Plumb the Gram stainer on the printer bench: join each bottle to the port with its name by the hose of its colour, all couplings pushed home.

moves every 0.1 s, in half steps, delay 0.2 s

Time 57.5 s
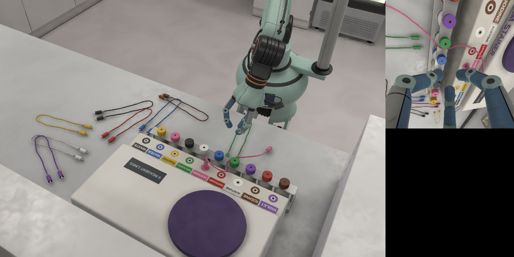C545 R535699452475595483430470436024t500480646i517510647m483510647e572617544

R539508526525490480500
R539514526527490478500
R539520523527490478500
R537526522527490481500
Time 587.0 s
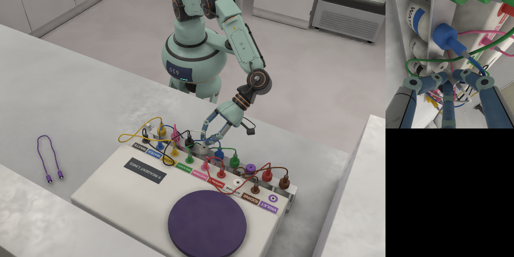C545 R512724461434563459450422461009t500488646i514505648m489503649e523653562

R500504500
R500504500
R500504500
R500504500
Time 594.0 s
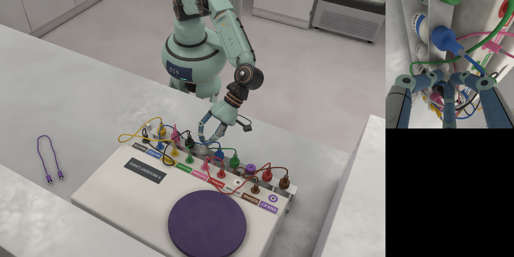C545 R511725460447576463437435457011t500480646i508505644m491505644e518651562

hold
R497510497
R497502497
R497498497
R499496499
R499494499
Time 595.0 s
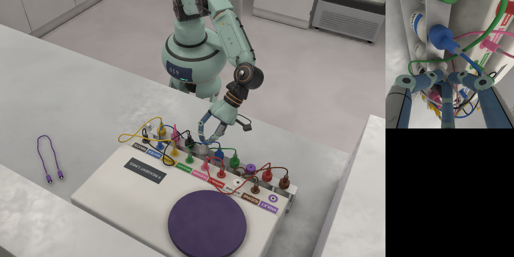C545 R511723460447577464437436456009t500480646i508501644m490501644e517650562

Rm508499497
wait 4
R500496503
hold
hold
R510488507i510510504m491509502
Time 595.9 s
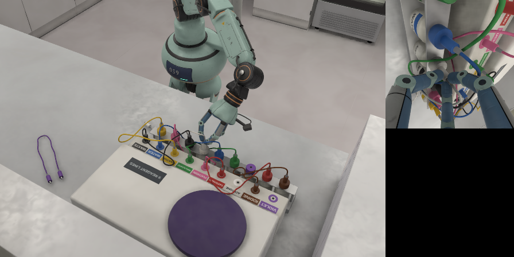C545 R511723460447577464437436457009t500480646i508500643m489500645e517650562

R519476512i513512504m490511502
R526462519i514513504m489512502
R531452522i506505502m496505501
R533436524i500500499m501501500
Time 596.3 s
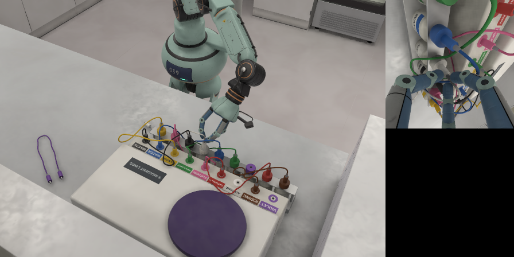C545 R512720461447577463437436457017t500480646i513507646m485506646e518648563

R531432522
R520452514503494503500i498498499
R509482506506488506500i499499500m501499500
R503492503510480510500
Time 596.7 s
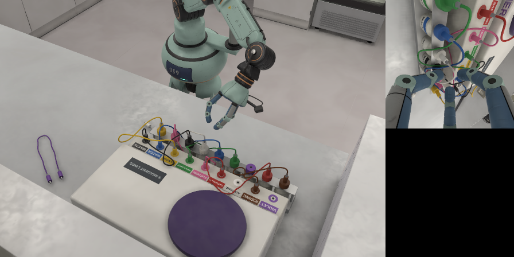C545 R519707466447577463437436457026t500480646i518511646m482511647e520642568

R501492504512472514500
R503490506512470514500
R502490507512472514500
R502492507512472514500
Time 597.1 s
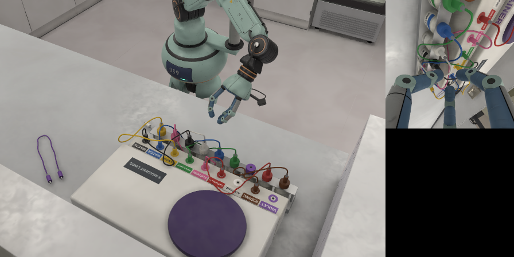C545 R521704467448575460449435444024t500480646i518510646m483510647e520639571

R502492507512470514500
R502492507513470515500
R500490508513472515500
R500492508513472515500
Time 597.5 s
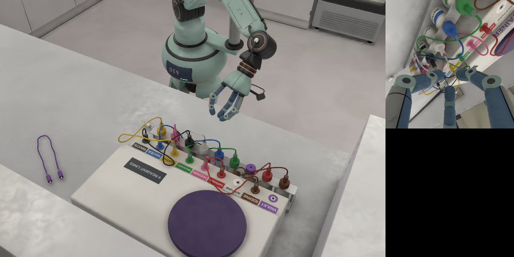C545 R521702469449573455470436429024t500480646i517510646m483510647e519634574

R499492510513472515500
R499492513513472515500
R499492513512472517500
R499492513512472517500
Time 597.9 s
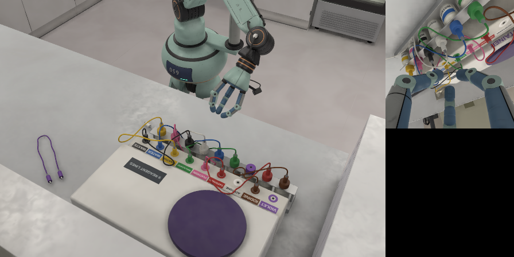C545 R521700470451572451495442419024t500480646i517510646m483510647e518631577

R497492514513474515500
R496492516513474515500
R493492516512472517500
R493494518512472517500
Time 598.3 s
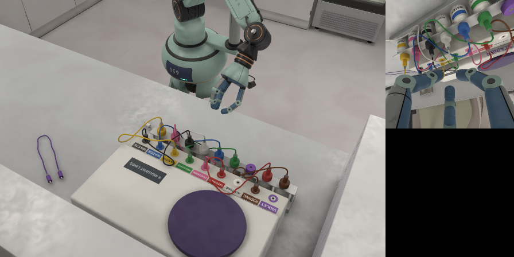C545 R521698473452571448519450415024t500480646i517510646m483510647e516626581

R492494520513472518500
R493494521513474518500
R493494521512474517500
R492496523512474517500
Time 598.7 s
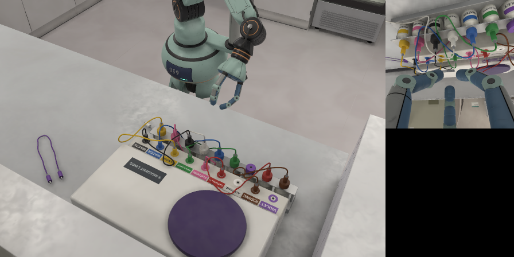C545 R519696477455569444544462418024t500480646i517510646m483510647e513622586

R488496524513474518500
R488496524513474518500
R486496526513474518500
R485496527513474518500
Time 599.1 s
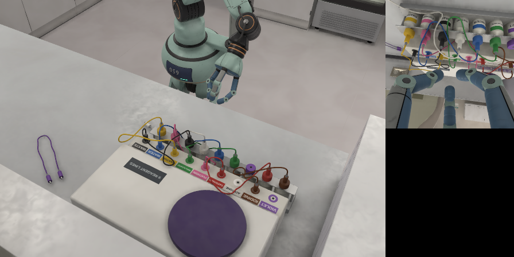C545 R517695482457568441563476426024t500480646i517510646m483510647e511618591

R483498529513474518500
R481500529513474518500
R479500527513474518500
R478502529514474520500
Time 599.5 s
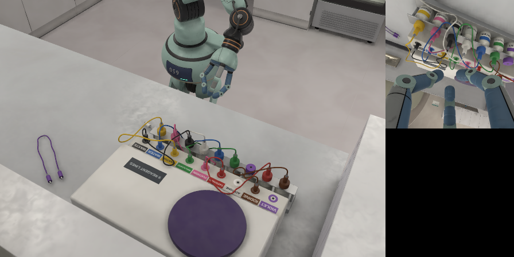C545 R514695488460568439579493440024t500480646i517510646m483510647e507614597

R475504531514474520500
R474504533513476518500
R472504534512476520500
R469506534513476521500
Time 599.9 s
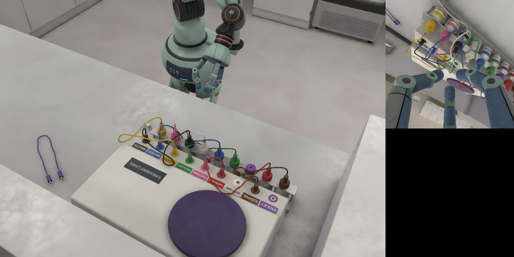C545 R509695494462569438590511457024t500480646i517510646m483510647e503610603

R464510534516476521500
R458512537516478521500
R454514542516478521500
R450518543517478520500
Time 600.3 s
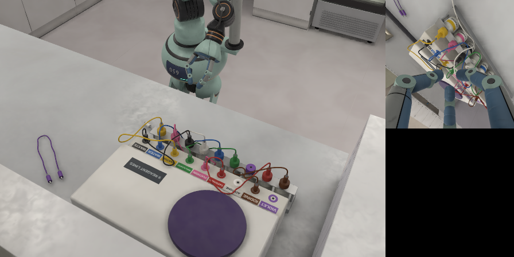C545 R503696502463569438593529477024t500480646i517510646m483510647e499607610

R444524543519480521500
R440528545519480521500
R440530542519482521500
R441532535522482521500
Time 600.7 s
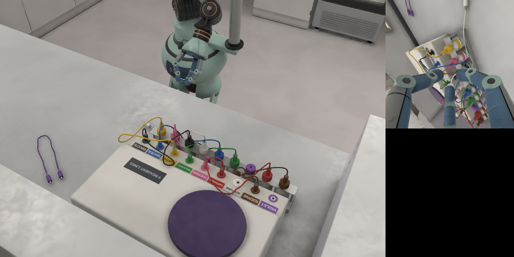C545 R491701511462571440589545497024t500480646i517510646m483510647e496605617

R442536525523482519500
R445542516523482519500
R448548505523480517500
R452556489524480515500
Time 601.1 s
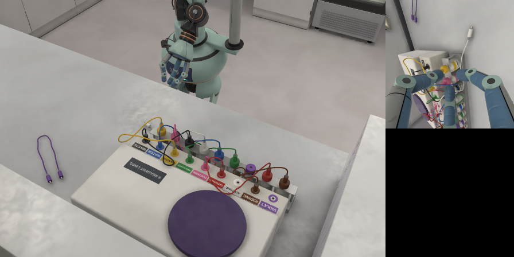C545 R478708519460574446580557518024t500480646i517510646m483510647e493605618

R456566477523480514500
R460574461521480512500
R464576451520480511500
R470574451517484508500
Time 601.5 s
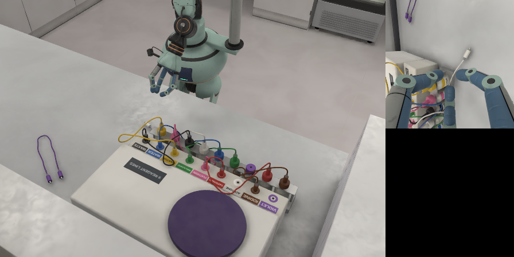C545 R467720518459578453569560540024t500480646i517510646m483510647e491609607

R475566457511490505500
R481550468507496504500
R488532480504498501500
R496516490
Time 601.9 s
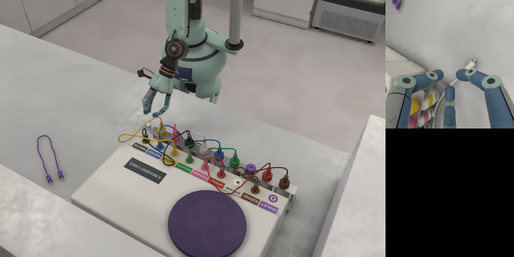C545 R460737508459581459559558556024t500480646i517510646m483510647e488619589

hold
hold
hold
Rt500503502i499500502m501500502
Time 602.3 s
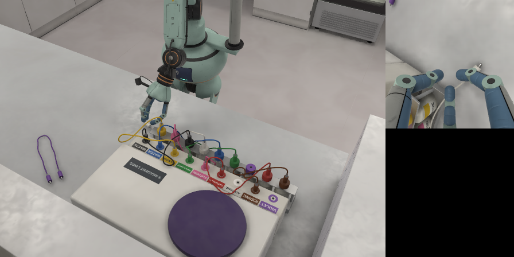C545 R458741505459582460558557558024t500480646i517510646m483510647e487622584

Rt500526499i497500505m502499505
Rt500544490i500504508m498501508
Rt500545484i496502507m501498507
Ri495501503m503497503
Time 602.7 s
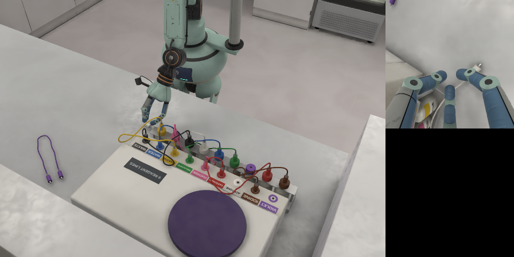C545 R459741505459582460558557557015t500493648i517511650m483510650e487622584

hold
Rt500505496
Rt500498501i497497497m503498497
Rt500490506i497495486m505498485
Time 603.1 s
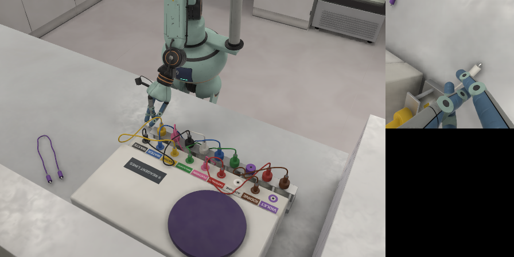C545 R459741505459582460558557557028t500530633i513513655m484508655e487622584

Rt500476514i500495468m502500467
Rt500475513i507500459m498502459
Rt500482508i509503468m492505471
Rt500486507m497504480
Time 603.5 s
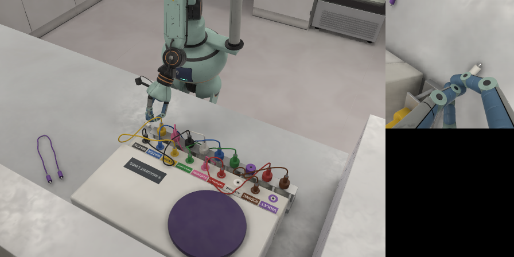C545 R459741505459582460558557557012t500521637i510505635m490504634e487622584

Rt500491504i503503496m497503492
Rt500494502i501501498
Rt500496501
R498504493504500496500
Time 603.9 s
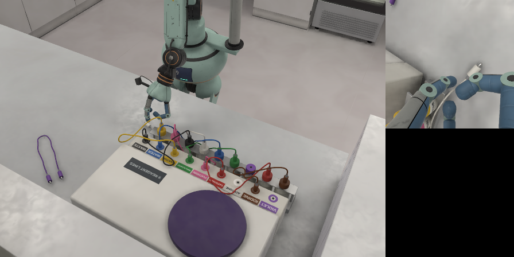C545 R459741505459582460558557557010t500503646i516509610m485509609e487622584

R498508487508500491500i500500499
R498514479514500486500
R498520476517500483500
R498528479514500486500
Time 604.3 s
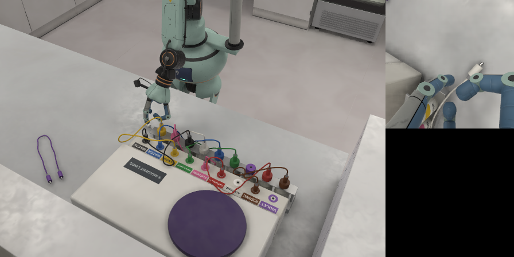C545 R459743503462585464561552560009t500500647i516509609m484509609e487623583

R498534487510500490500
R501534496506500494500
R503530500
R501524501
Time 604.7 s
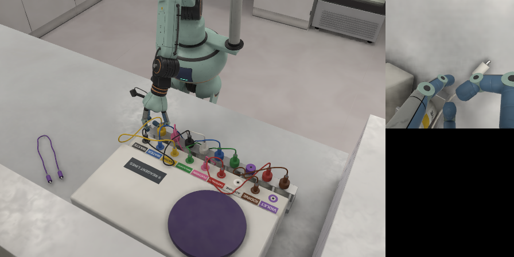C545 R458749500471592473565540564009t500500647i516509609m484509609e484628577

R501516501
R503508506
R506502511
R512500520501502499500
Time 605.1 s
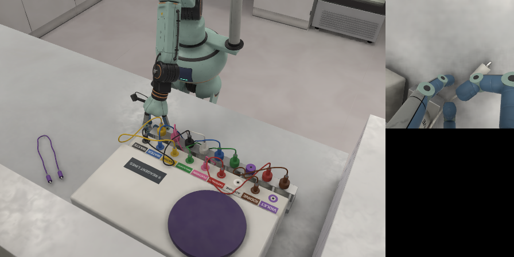C545 R459754500471592473566540564009t500500647i516509609m484509609e484631575

R513500524
R515500525500504500500
R513500527
R513500527500502500500
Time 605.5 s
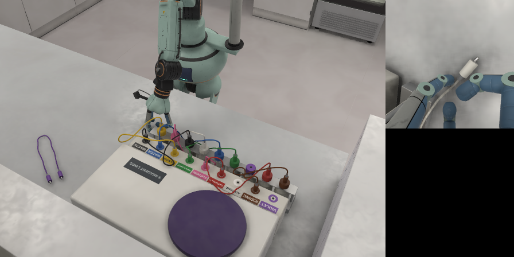C545 R461754504471592473567539564009t500500647i516509609m484509609e484630576

R515498525500504500500
R515498525500504500500
R513500527500504500500
R513502527500504500500
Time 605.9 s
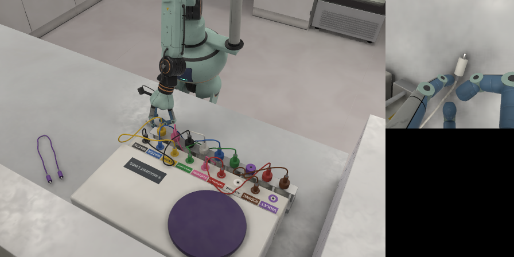C545 R464754510470592474568540561009t500500647i516509609m484509609e486627579

R512502528
R510502527501504499500
R510500524
R509500517500502500500
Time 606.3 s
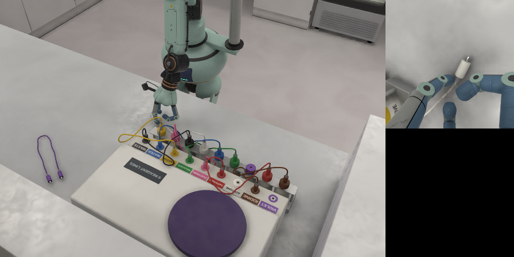C545 R467754516470592474570540560009t500500647i516509609m484509609e487625581

R504500510
R499494501501502501500
R494484494
R494472492499502501500
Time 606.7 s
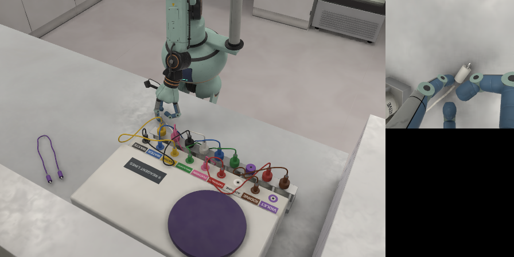C545 R468754519470592475571539559009t500500647i516509609m484509609e488623582

R491464492499504501500
R490462493499504501500
R491464494497504503500
R494472497
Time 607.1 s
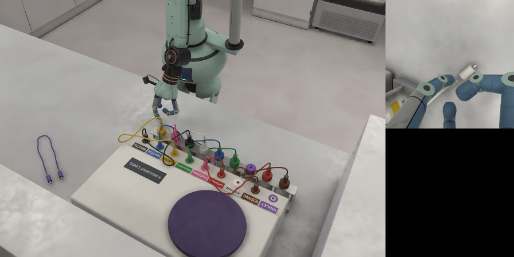C545 R467747518468591475572540557009t500500647i516509609m484509609e488621585

R497484497
R497492497
hold
hold
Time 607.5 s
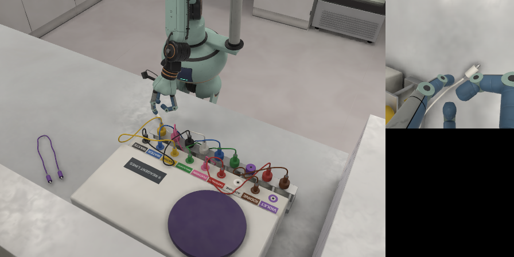C545 R466742517467591475572542555009t500500647i516509609m484509609e488619589

hold
hold
hold
R500502500
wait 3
R482494499499502501500
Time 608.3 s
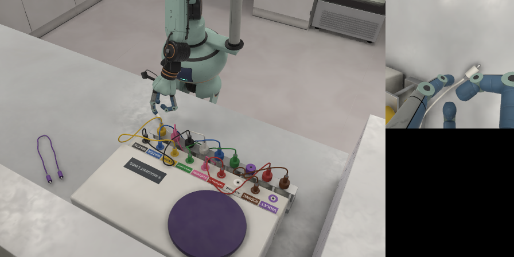C545 R465742517466591475572542555009t500500647i516509609m484509609e488619589

R462488496497506503500
R442482497497508503500
R428478494499508504500
R419478491497510506500
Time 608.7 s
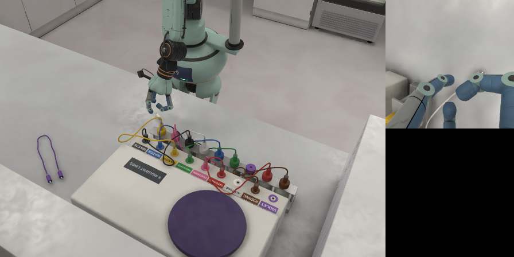C545 R460740516465590475573544553009t500500647i516509609m484509609e487618589

R419482491497510506500
R418484487497508506500
R416488486497508506500
R416490483497508506500
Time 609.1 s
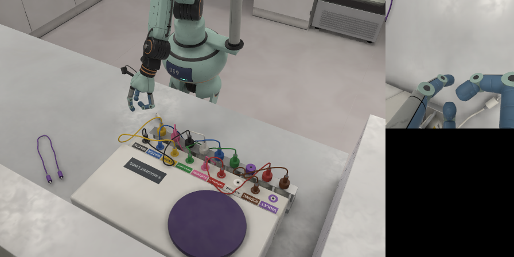C545 R442736515460588476575547547009t500500647i516509609m484509609e482619590

R415492481496506507500
R416494480496506507500
R416496480497506506500
R415498479497506506500
